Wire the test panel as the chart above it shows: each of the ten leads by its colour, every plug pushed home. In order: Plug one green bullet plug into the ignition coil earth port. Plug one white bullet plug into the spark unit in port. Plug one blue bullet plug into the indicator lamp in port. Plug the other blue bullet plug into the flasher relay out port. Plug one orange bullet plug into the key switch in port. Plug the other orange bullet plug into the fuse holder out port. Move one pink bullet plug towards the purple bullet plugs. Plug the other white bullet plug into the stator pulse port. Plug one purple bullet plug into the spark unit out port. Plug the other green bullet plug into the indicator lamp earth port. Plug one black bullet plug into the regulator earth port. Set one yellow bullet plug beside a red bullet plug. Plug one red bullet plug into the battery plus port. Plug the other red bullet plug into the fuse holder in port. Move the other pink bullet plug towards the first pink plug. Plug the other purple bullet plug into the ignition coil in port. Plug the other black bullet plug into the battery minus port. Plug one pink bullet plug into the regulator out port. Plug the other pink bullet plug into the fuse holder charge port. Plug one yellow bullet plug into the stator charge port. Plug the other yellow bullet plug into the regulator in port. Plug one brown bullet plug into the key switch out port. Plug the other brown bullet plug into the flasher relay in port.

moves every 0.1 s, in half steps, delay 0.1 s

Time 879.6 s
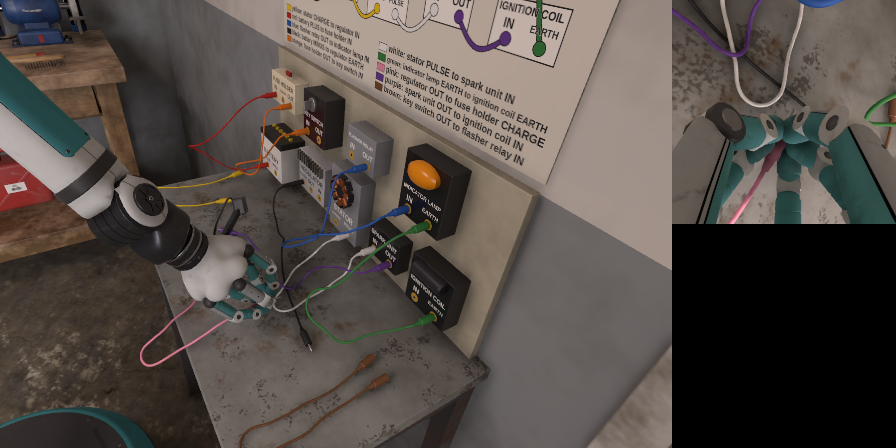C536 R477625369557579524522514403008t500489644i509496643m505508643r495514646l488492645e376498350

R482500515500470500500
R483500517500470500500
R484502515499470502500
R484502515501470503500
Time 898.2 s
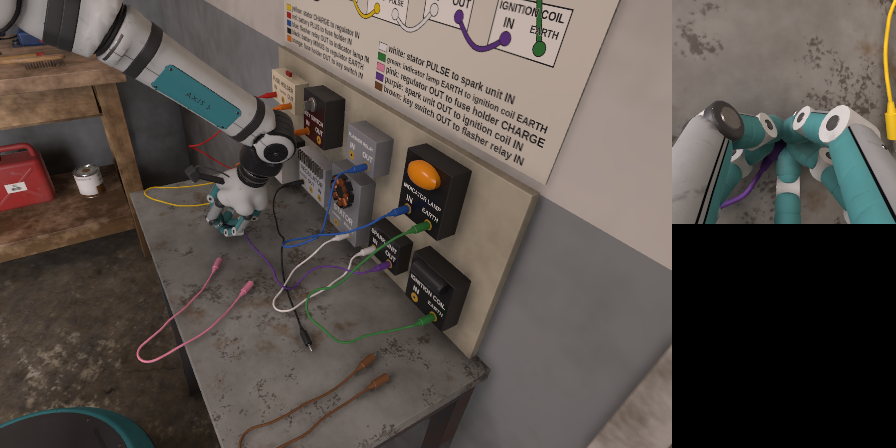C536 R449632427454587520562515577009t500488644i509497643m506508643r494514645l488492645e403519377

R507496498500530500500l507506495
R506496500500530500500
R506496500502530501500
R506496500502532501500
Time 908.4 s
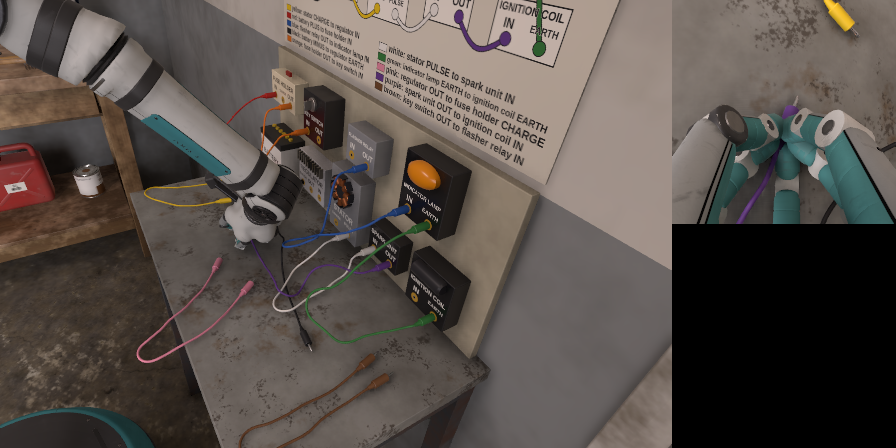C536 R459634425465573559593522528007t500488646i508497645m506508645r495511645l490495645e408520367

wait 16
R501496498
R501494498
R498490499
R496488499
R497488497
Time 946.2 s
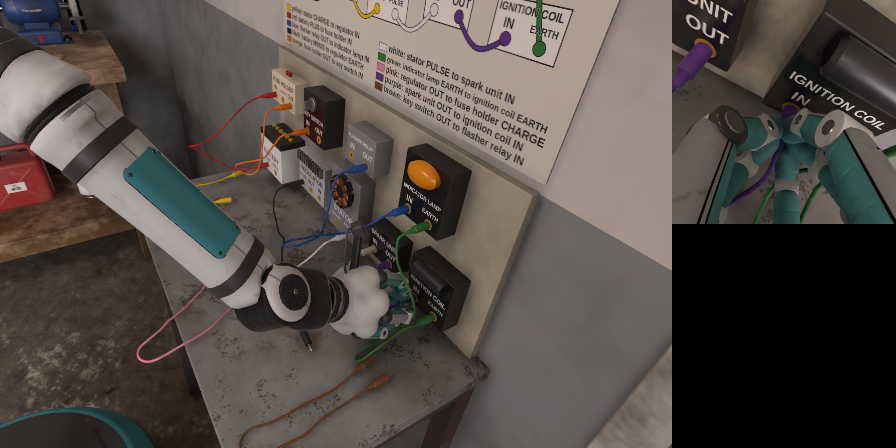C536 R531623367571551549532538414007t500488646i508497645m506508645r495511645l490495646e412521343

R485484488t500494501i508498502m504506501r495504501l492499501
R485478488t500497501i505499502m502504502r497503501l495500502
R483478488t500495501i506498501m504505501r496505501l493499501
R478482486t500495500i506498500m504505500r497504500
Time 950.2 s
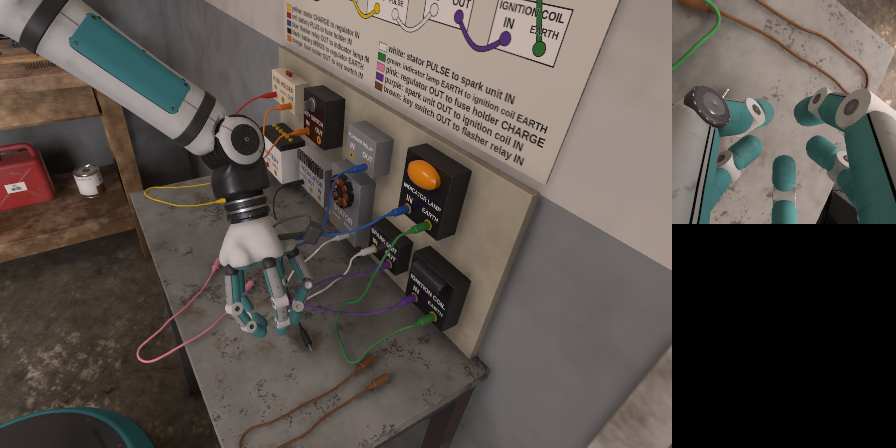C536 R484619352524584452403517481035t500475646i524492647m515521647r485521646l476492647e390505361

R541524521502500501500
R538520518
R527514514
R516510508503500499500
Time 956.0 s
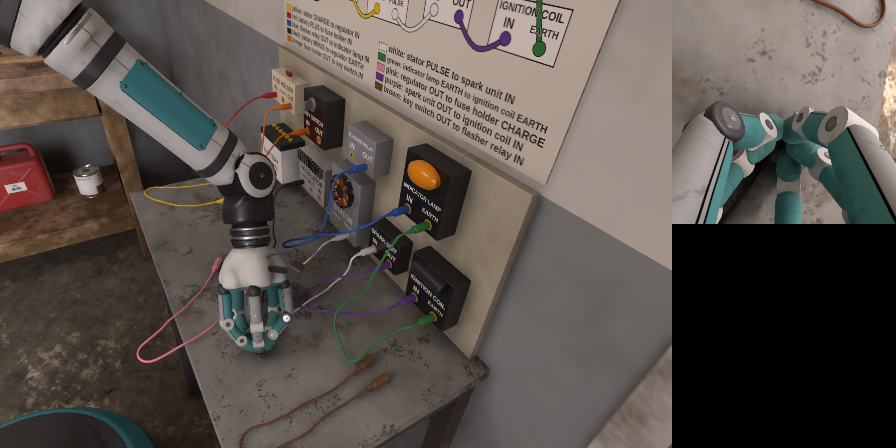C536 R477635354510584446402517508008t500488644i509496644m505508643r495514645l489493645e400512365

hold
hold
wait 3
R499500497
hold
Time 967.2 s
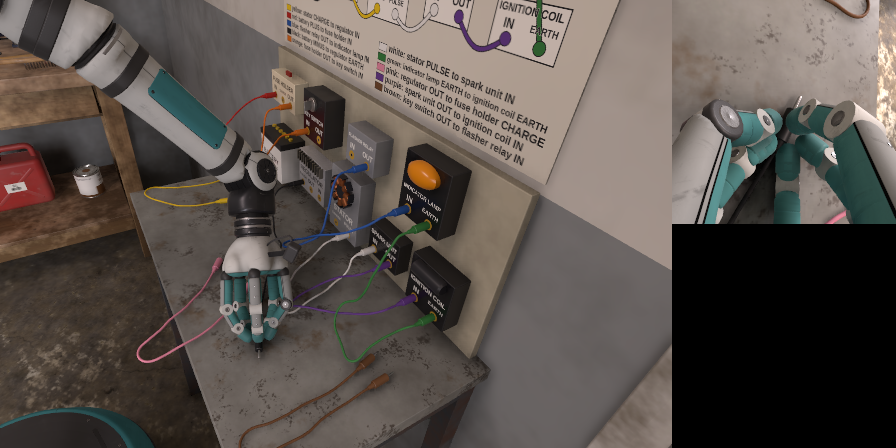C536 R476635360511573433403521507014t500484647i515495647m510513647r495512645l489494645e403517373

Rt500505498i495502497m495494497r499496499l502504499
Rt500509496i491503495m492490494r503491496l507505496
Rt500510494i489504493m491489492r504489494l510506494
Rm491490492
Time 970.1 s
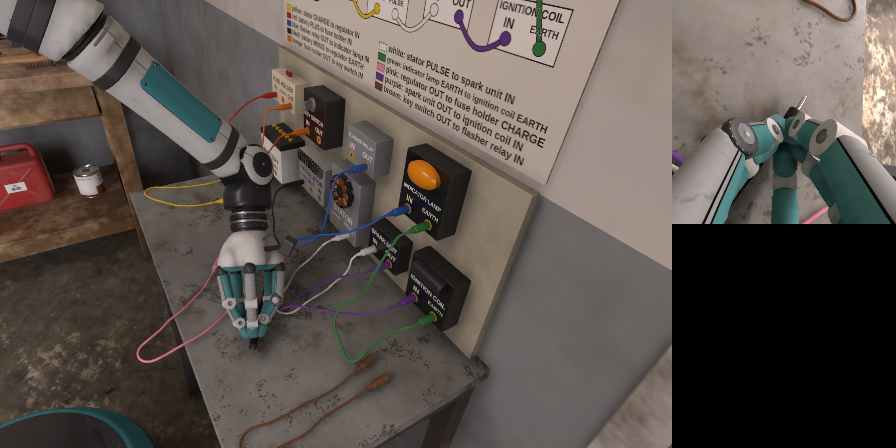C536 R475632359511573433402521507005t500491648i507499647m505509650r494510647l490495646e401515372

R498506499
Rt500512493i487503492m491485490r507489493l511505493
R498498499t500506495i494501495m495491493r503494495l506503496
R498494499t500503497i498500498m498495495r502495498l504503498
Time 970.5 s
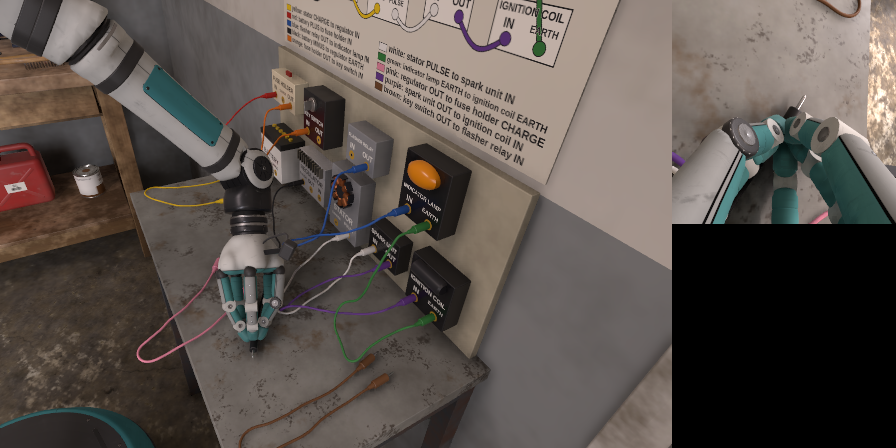C536 R475634359511573433402521507004t500491648i508498647m505509650r494510647l490495646e402516373

R498490499t500496498i504498499m502501497r499500500l498501500
R498488499t500499499i502499500m501500498r500498500l501501500
R498488499t500497499i504498500m502502498r499501500l498500500
R501488498t500495500i506498501m503504499r497504500l495499500
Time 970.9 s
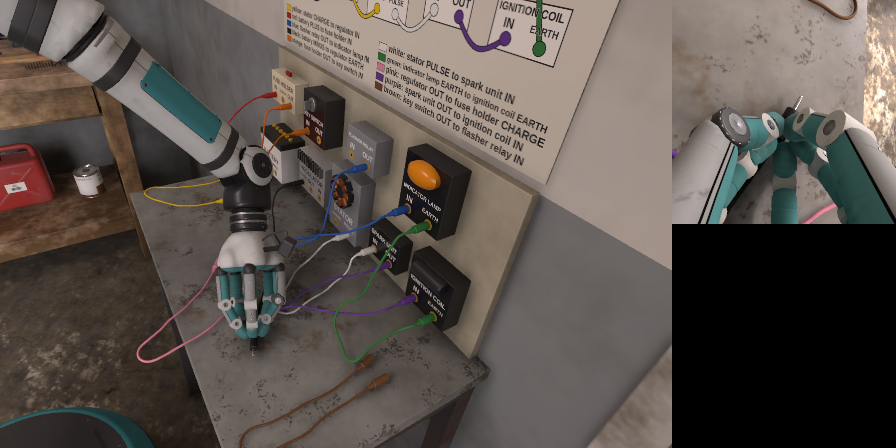C536 R475632360511573433403521507010t500487647i511497646m507510648r493511647l488495647e401515372

R501492498t500492499i509497500m505506499r495506499l492498499
Rt500492500i508497500m505506500r495506500
R498498499t500495500l495499500
hold
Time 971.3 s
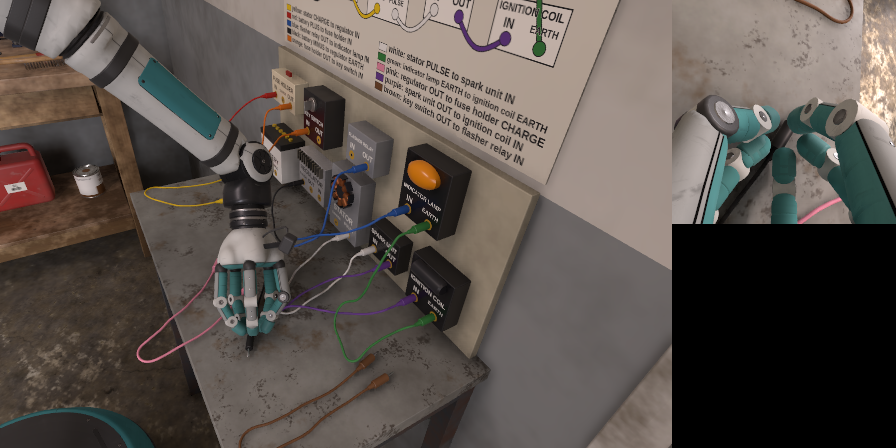C536 R475631359511573433402521507023t500480647i518494646m511515646r489515646l482494646e400515372

R498498499500502500500t500501500i501500500l500500501
R496496501500508500500t500501500
R494496500500514500500i499500500
R492498499500516500500m499499500
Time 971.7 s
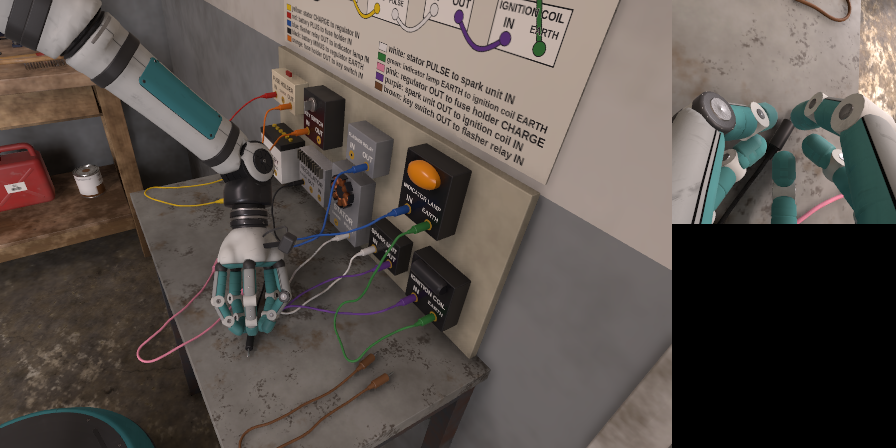C536 R474630360509573432403521510027t500479647i521494646m513518647r487517647l480493647e400515372

R494500500500514500500
R496504501500508500500
R498506499
R498508499
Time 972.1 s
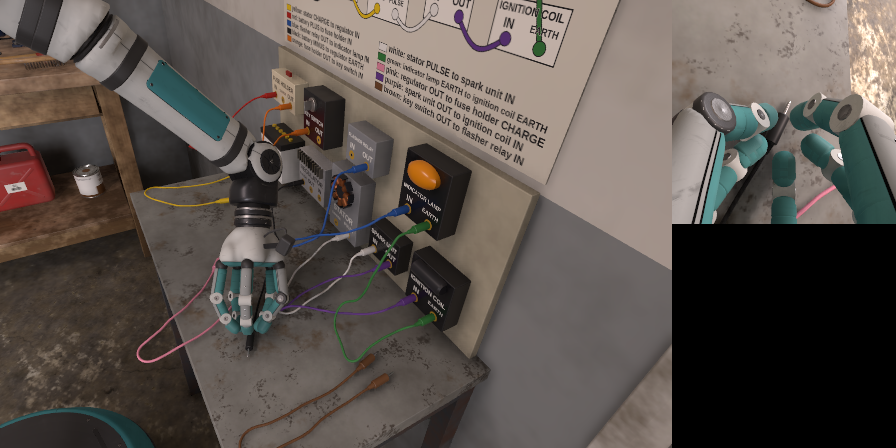C536 R473631360503573432404521519026t500479647i520493646m512517647r487518647l480493647e402516373

R498508499
R498508499
R499506497
R499506497
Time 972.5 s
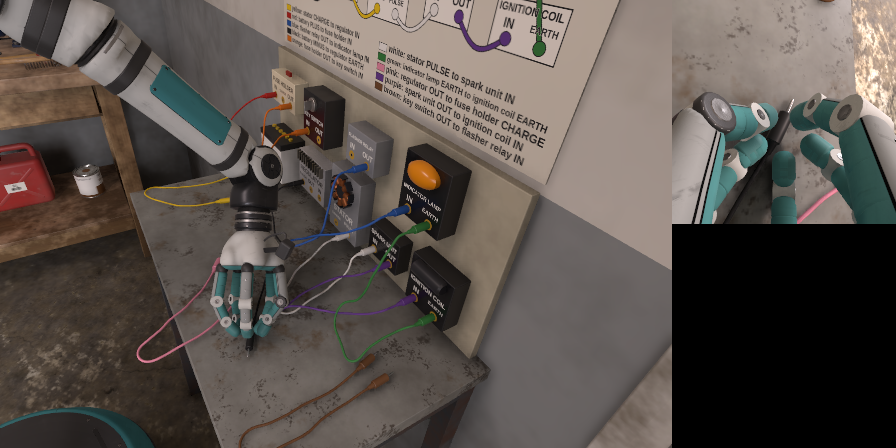C536 R473633360502573432404521519026t500479647i520493646m512517647r487518647l480493647e403517373

R499506497
R499506497r499500500l498500500
R499508497
R499508496r497501501
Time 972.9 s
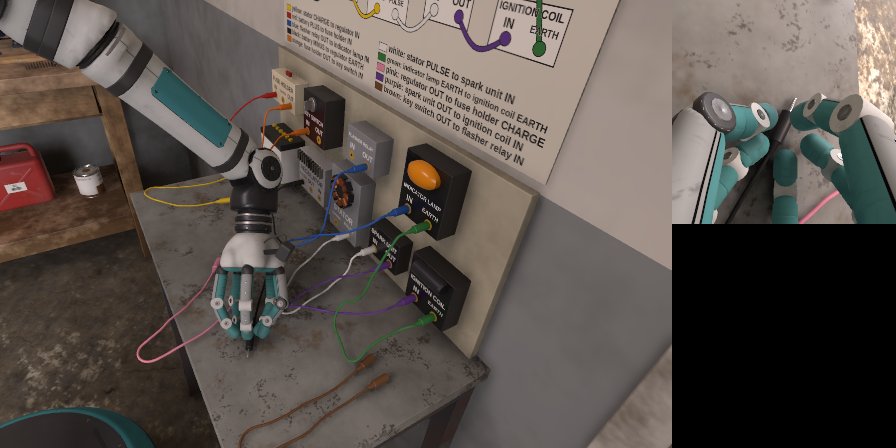C536 R473634360503573432404521519025t500479647i520493646m512517647r490516646l483493646e404518373

R501508496l495501501
Rr494502502l494501502
Rr493502503l492501503
R499506496r492502503
Rr491503504l491501504
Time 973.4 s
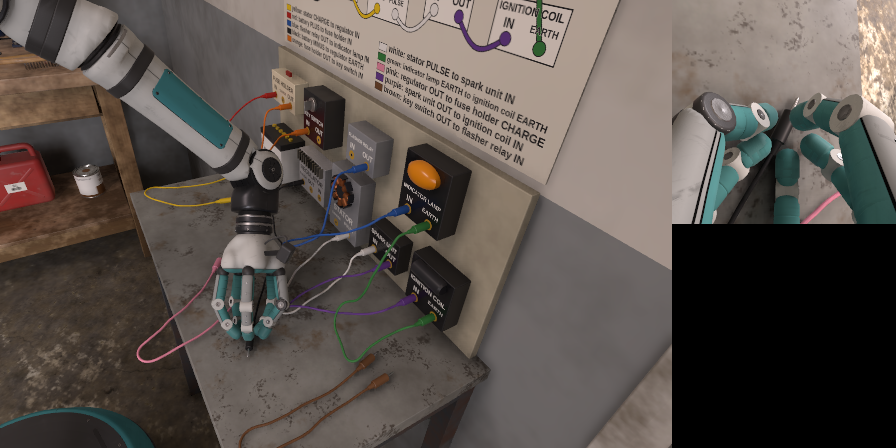C536 R473634360503573432404521519024t500479647i520493646m512517647r492516645l484493645e404518374

Rt500501500l490501504
R499508496t500504500i497501500m498497500r497499502l498501503
R499510496t500505500i496502500m497496500r499497502l502502502
Rt500505500i496502500m497496500l501502502
Rt500505500i495502500m497495500r499497502l501502502
R498506495t500505500i495501500m497496500r499497502l501502502
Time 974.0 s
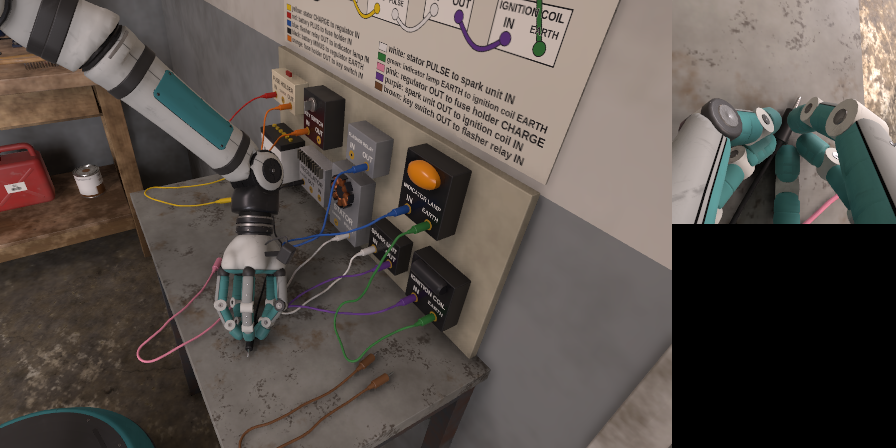C536 R473635360503573432404521519015t500484647i517495647m510514647r494512645l488494645e404518374

Rt500502499i497501499m498498499r497499501l499502501
Rt500505497i494502497m495494496r500495498l503503498
Rt500509495i491503494m492490493r503491495l507505495
Rt500511495i489504494m491489492r504489494l510506494
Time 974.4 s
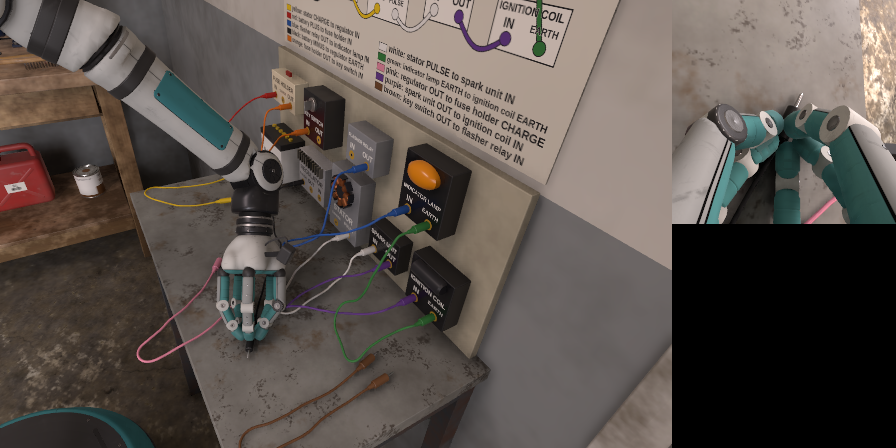C536 R473635360503573432404521519010t500486647i512496646m509511647r496511645l490494646e404518374

hold
hold
R498500495t500506497i496502498m494494496r502493497l506504497
R497498497t500508496i493503496m492491494r503491495l508505495
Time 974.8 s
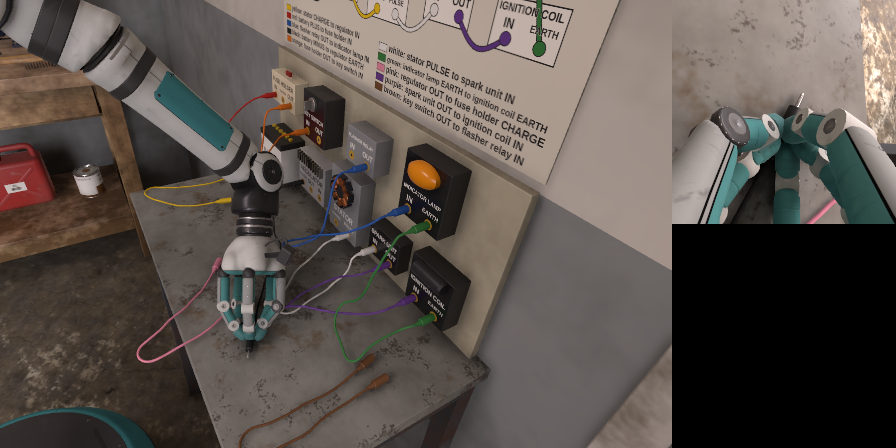C536 R473635360503573432404521519007t500489646i509497644m508509646r496510645l491495645e404519374

R499496497t500508495i492503495m492490493r504490494l509505494
R499496497t500509495l510505494
R499494497i492503495
R498492499
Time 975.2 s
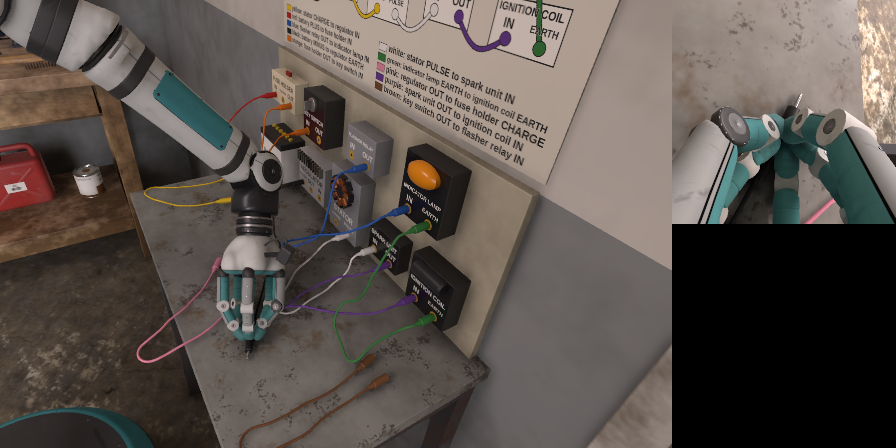C536 R473635360502573432404521519006t500489646i509497644m507509646r496510645l491495645e404518373

R496490499
R494488498
R494488500
R494488500
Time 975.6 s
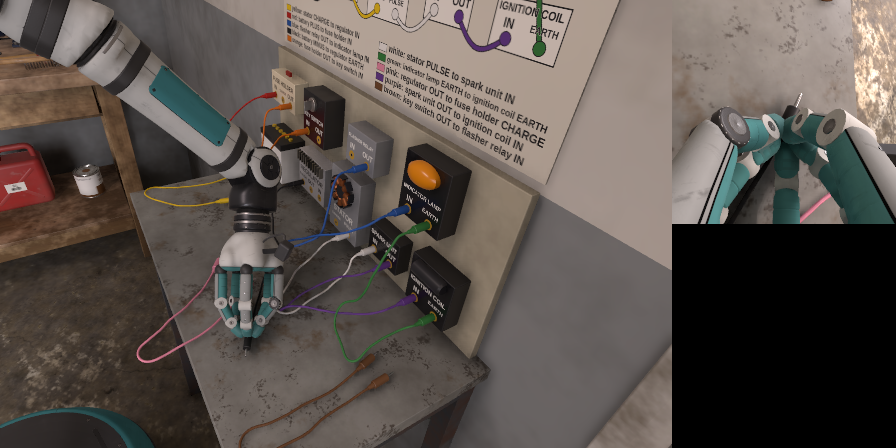C536 R472632360503573432404521519006t500489646i509497644m507509646r496510645l491495645e403517373

R496490501
R496492501
hold
hold
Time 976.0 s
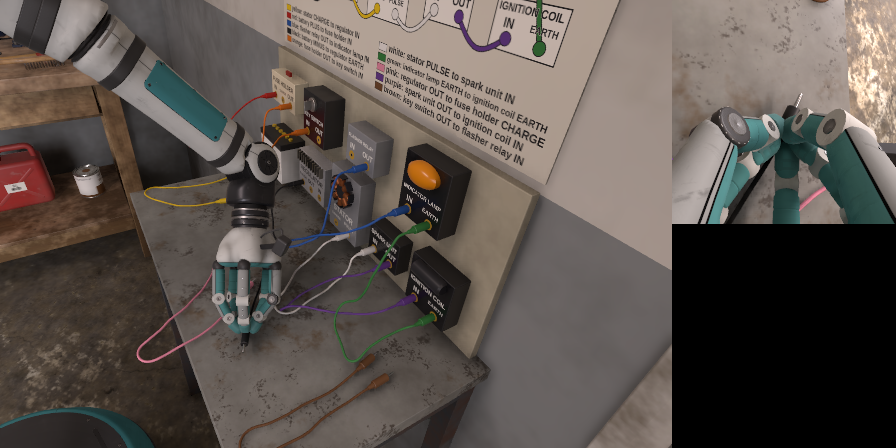C536 R472631360503573432404521519006t500489646i509497644m507509646r496510645l491495645e402516373

R499498497
hold
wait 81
R496486501500498500500
R493474502500496500500
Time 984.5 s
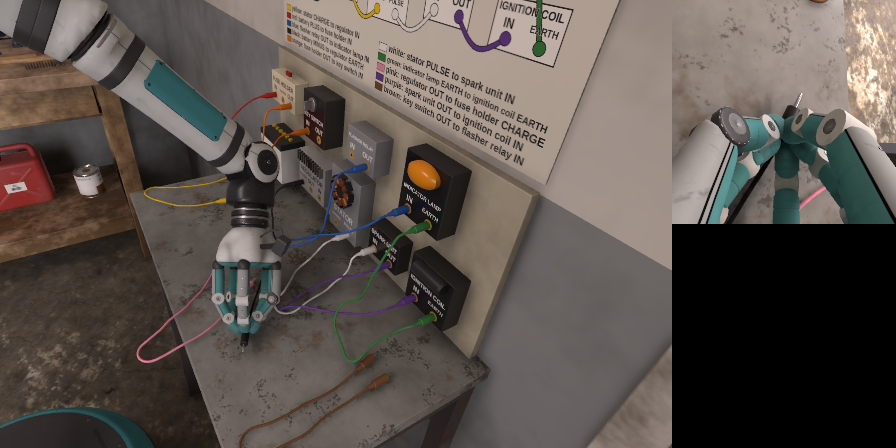C536 R472631360503573432404521519006t500489646i509497644m507509646r496510645l491495645e402516373

R489460502501492498500
R485450505501490498500
R483454511499486497500
R487464519495480496500
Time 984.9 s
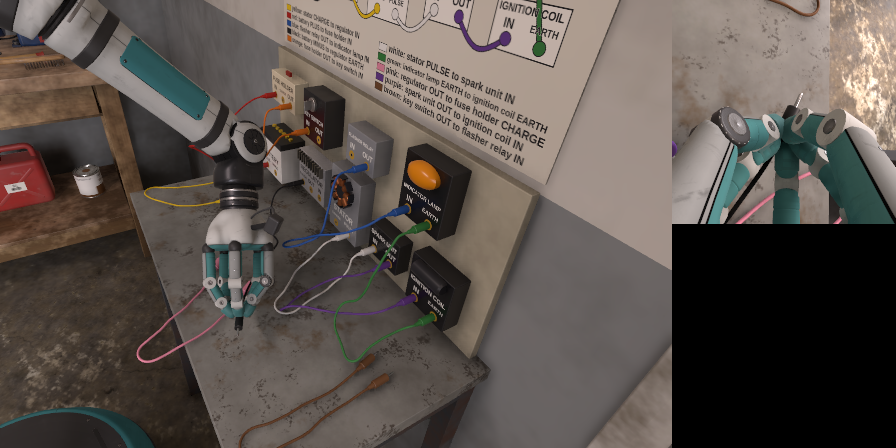C536 R469622361508573432403522512006t500489646i509497644m507509646r496510645l491495645e395511371

R486474527494476494500
R485482531495474490500
R485484531495474490500
R485484531495472490500
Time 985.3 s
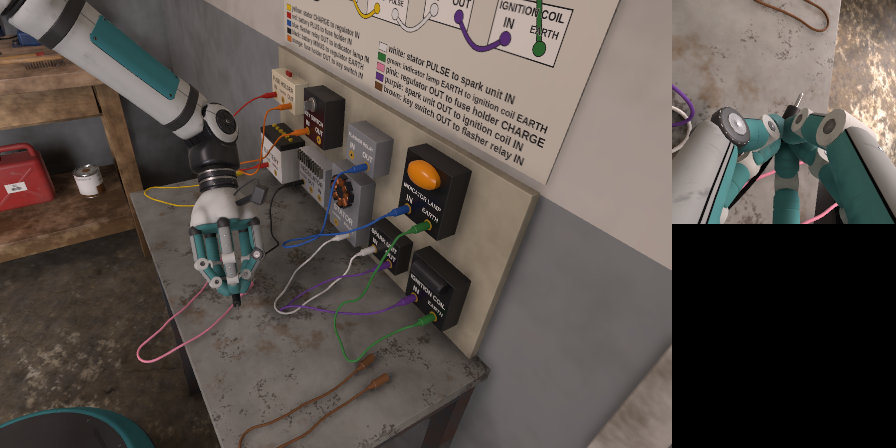C536 R467616367525569432404528493006t500489646i509497644m507509646r496510645l491496645e387506371

R487486531495472490500t500501500i503499502m499500500r497501501l497501501
R487486531495472490500t500504500i499500502m497497500
R487486531498472489500t500505500
R485484531500472489500t500507499i496501500m496494500
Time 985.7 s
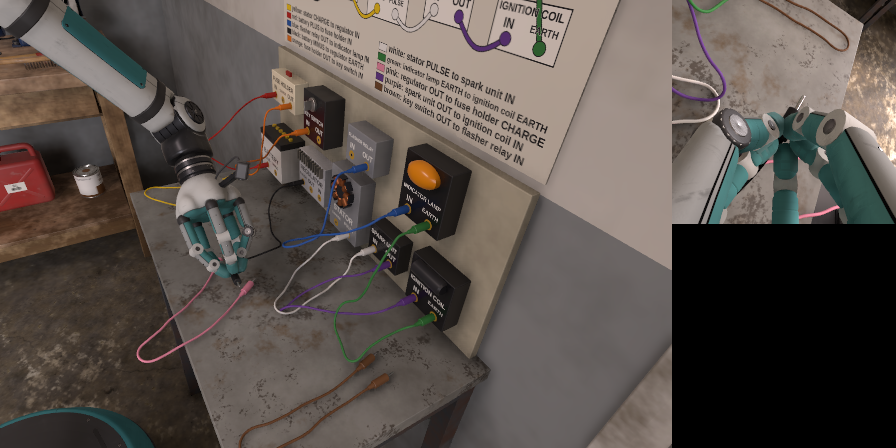C536 R465613375544564437410534472009t500488648i510497647m507510648r493512647l488496646e379502372

R485484531499472491500t500508499i494502502m495493501
R485484531501470492500t500509498i493502501m494492499r500499500
R487488531501470492500t500506496i493502497m495492494r502496498l504501498
R486492533501472492500t500509493i490502490m493488489r505492495l509502495
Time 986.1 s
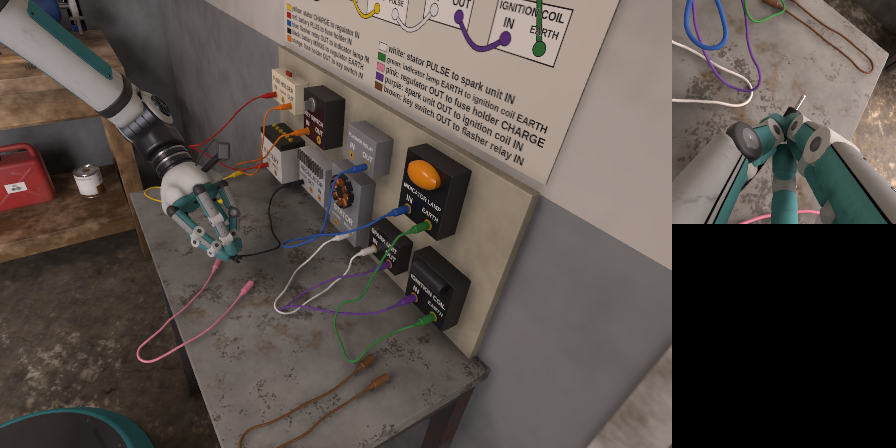C536 R462610383562560449422541453007t500491650i509498651m504509652r492512647l487497647e371499369

R485496537501472492500t500512491i486503487m491484486r508489492l513504492
R483496536502470494500t500512493i486503490m492485489
R482496538501470496500i487503492m492486490
R484496539502470494500i487503492
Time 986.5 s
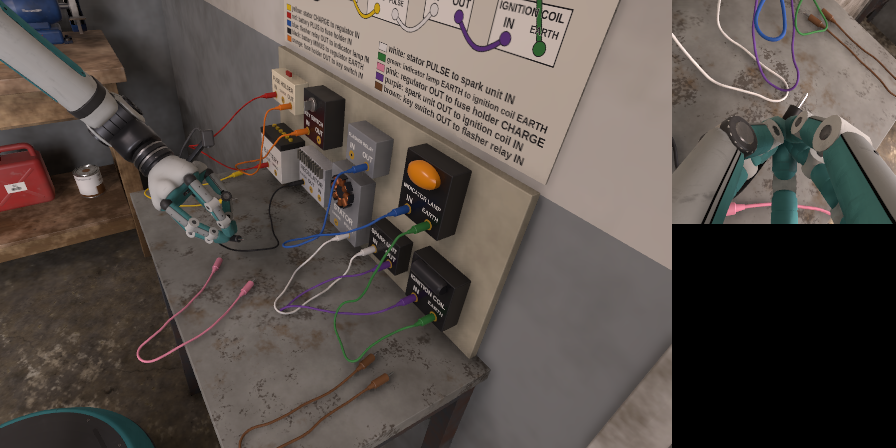C536 R459609392574557464436544437004t500492647i509498647m504508648r493510646l489495646e366497367

R485498541504470495500
R483498541503470497500
R483498541503468497500
R483500543505470498500
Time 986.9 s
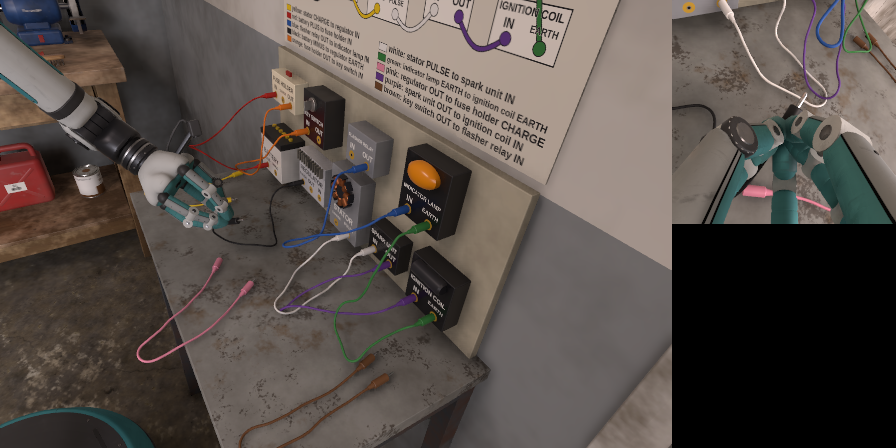C536 R456609402582554483453547425004t500492647i509498647m504508648r493510646l489496646e362496365

R481500542504470499500
R476502542504470501500
R474506542502468501500
R474508542502468501500
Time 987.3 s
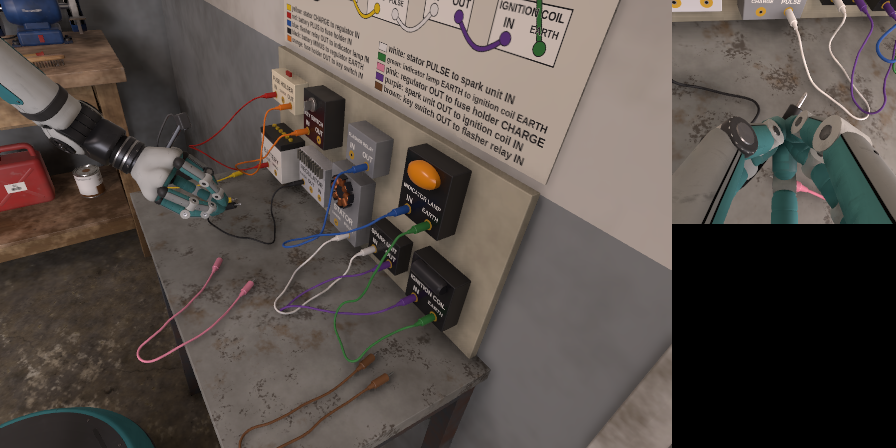C536 R451609412584554504472550418004t500492647i509498647m504508648r493510646l489496646e359495362

R474510544503470503500
R474510544502470505500
R474508544501470504500
R476508544501472504500
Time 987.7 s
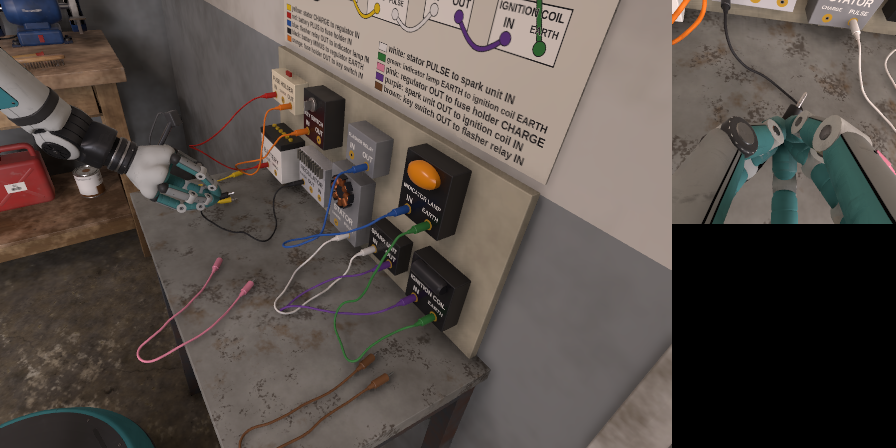C536 R445612423580556523490550414003t500492647i509498647m504508648r493510646l489496646e358495362

R477510545498472506500
R478512543497472508500
R477514545497472508500
R479516546495474507500
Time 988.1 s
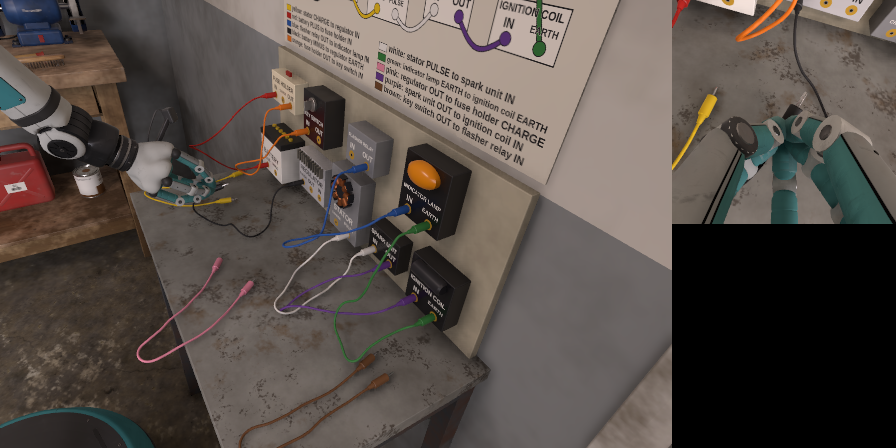C536 R440615434571560538506548413003t500492647i509498647m504508648r493510645l489496646e358495363

R487516548496474505500
R495516549496476505500
R504516548494478506500
R512514549494480504500
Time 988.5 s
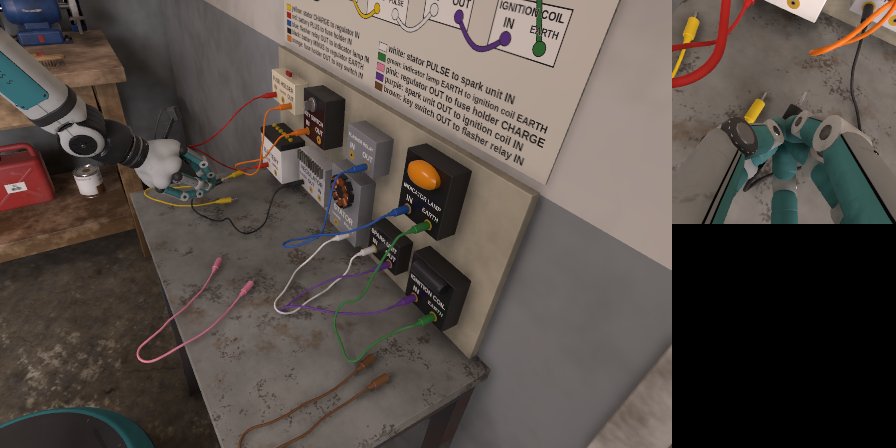C536 R437619445560564547520545413003t500492647i509498647m504508648r493510645l489496646e362496367

R524512545497488503500
R535512538
R541512534
R542512532502498501500
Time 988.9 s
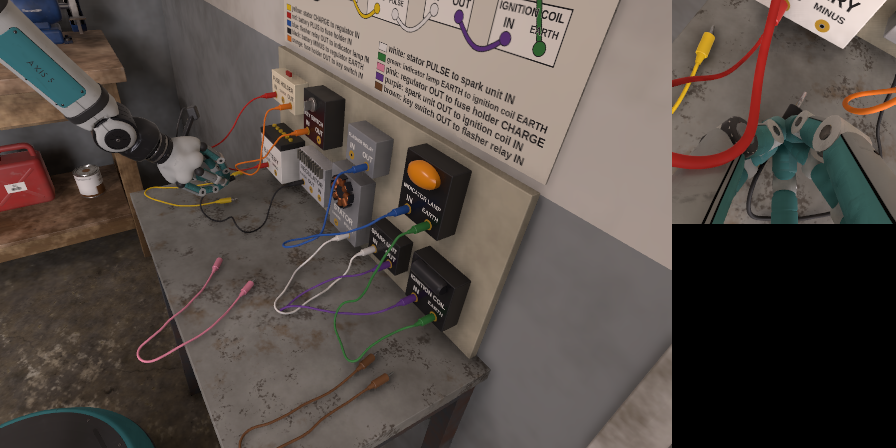C536 R443622455555567550526543414003t500492647i509498647m504508648r493510645l489496646e368499375

R542512532
R542510532500500500500
R539506527
R537502522
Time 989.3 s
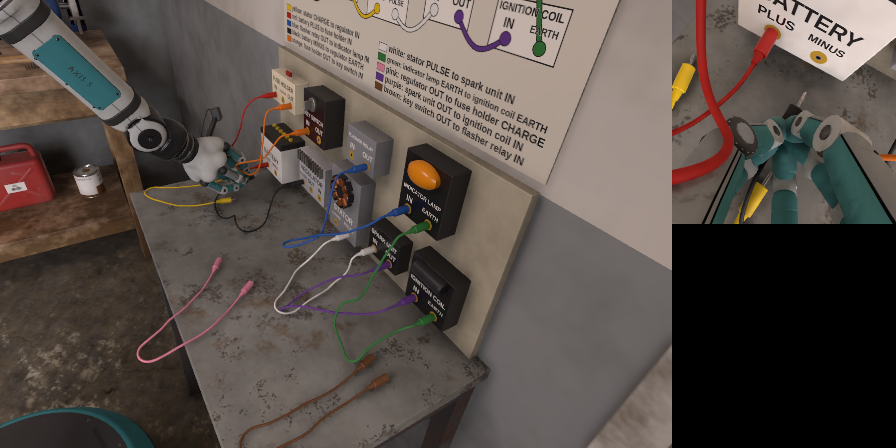C536 R452625463555567550526543414003t500492647i509498647m504508648r493510645l489496646e375504381

R528500516
R517498511
R509496503
hold
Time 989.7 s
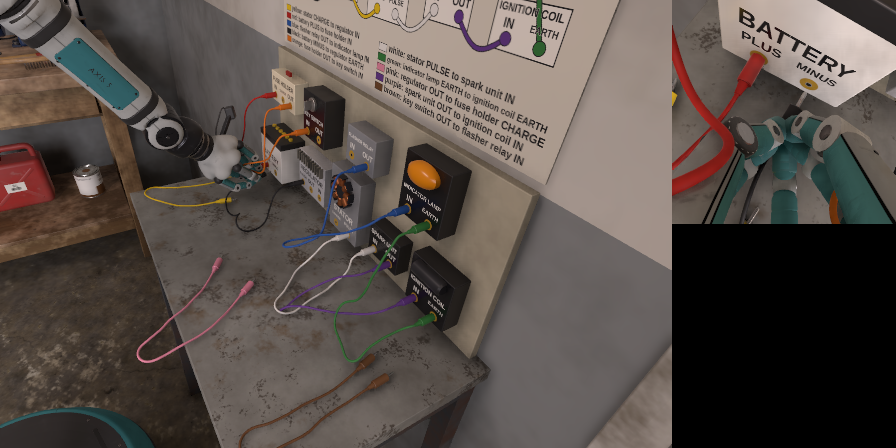C536 R458626466555567550526543414003t500492647i509498647m504508648r493510645l489496646e379507384

hold
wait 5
R503500497499500502500
R507500498498498506500
R506500500498498506500
